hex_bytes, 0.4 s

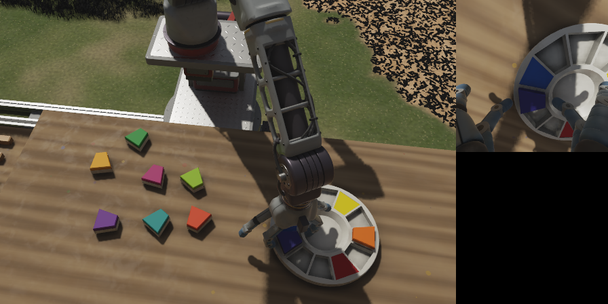R 133 834 376, 0 100 0, 95 0 30, 126, tips 18 -98 131, 18 104 128, -18 43 147, -18 -43 147. Camera 1716, 0 82 58, 100 0 0

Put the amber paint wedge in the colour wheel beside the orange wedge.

95968D6478017FE9C9000800800800800800800800800800800800800
